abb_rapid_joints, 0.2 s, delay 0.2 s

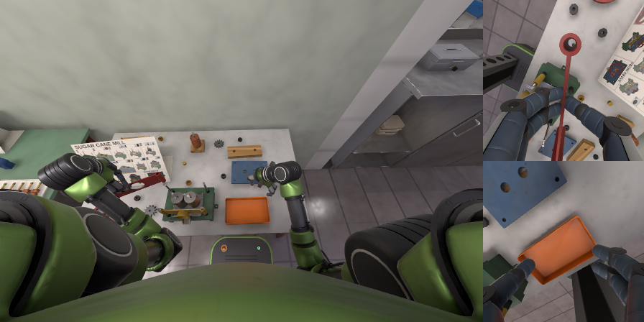R joints -13 -14 129 30 -87 138, 376 -92 221, -2 2 -100, -47 -88 -1, 71, tips 0 -45 145, 12 44 147, -12 44 147. L joints 48 3 137 16 -107 168, 339 455 348, -5 -8 -100, 90 43 -8, 0, tips 0 8 144, 12 -7 146, -12 -7 146. Torso joints 705. Base. Head 0 60. Camera 98 -3 954, 50 0 -87, 0 -100 0
T_ROB_R: MoveAbsJ [-13.4,-13.6,128.6,30.0,-87.1,137.9], vmax, fine, tool0;
T_ROB_R: g_MoveTo 71.4;
T_ROB_R: Set_thumb [0.0,-44.7,145.4];
T_ROB_R: Set_index [11.5,43.9,146.5];
T_ROB_R: Set_middle [-11.5,43.7,146.6];
T_ROB_L: MoveAbsJ [47.6,3.2,137.4,15.8,-107.4,168.3], vmax, fine, tool0;
T_ROB_L: g_MoveTo 0.0;
T_ROB_L: Set_thumb [0.0,7.7,144.0];
T_ROB_L: Set_index [11.5,-6.5,145.6];
T_ROB_L: Set_middle [-11.5,-6.8,146.4];
Set_torso [704.8];
Set_base [0.0,0.0,0.0];
Set_head [-0.1,59.9];

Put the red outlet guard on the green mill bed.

T_ROB_R: MoveAbsJ [-13.8,-13.4,128.6,29.7,-87.0,138.2], vmax, fine, tool0;
T_ROB_R: g_MoveTo 72.6;
T_ROB_R: Set_thumb [0.0,-45.0,145.4];
T_ROB_R: Set_index [11.5,44.3,146.5];
T_ROB_R: Set_middle [-11.5,44.7,146.6];
T_ROB_L: MoveAbsJ [48.0,3.4,137.0,16.2,-107.5,168.2], vmax, fine, tool0;
T_ROB_L: Set_thumb [0.0,-20.4,125.9];
T_ROB_L: Set_index [11.5,17.5,131.0];
T_ROB_L: Set_middle [-11.5,19.1,131.4];
Set_base [-3.9,-26.9,1.1];
Set_head [0.0,59.9];
